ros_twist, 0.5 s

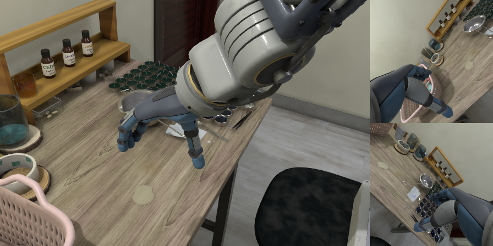R 531 -429 237, 0 4 -100, 100 0 0, 67, tips 12 3 106, 18 81 106, 3 85 105, -10 83 102. L 569 -24 275, 0 0 -100, -100 0 0, 81, tips 13 10 103, 18 -89 104, 3 -89 105, -11 -90 102. Camera 394 295 584, 34 -73 -59, -89 -45 5

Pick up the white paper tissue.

right_twist: {linear: {x: 0.195, y: 0.032, z: -0.144}, angular: {x: 0.07, y: 0.00, z: 0.00}}
right_gripper: {position: 0.050}
right_thumb: {thumb_x: 0.002, thumb_y: 0.005, thumb_z: -0.003}
right_index: {index_x: 0.000, index_y: -0.009, index_z: -0.001}
right_middle: {middle_x: 0.000, middle_y: -0.010, middle_z: 0.000}
right_ring: {ring_x: 0.000, ring_y: -0.012, ring_z: 0.000}
left_twist: {linear: {x: 0.001, y: 0.000, z: 0.000}, angular: {x: 0.00, y: 0.00, z: 0.00}}
left_gripper: {position: 0.081}
left_thumb: {thumb_x: 0.000, thumb_y: 0.000, thumb_z: 0.000}
left_index: {index_x: 0.000, index_y: 0.000, index_z: 0.000}
left_middle: {middle_x: 0.000, middle_y: 0.000, middle_z: 0.000}
left_ring: {ring_x: 0.000, ring_y: 0.000, ring_z: 0.000}
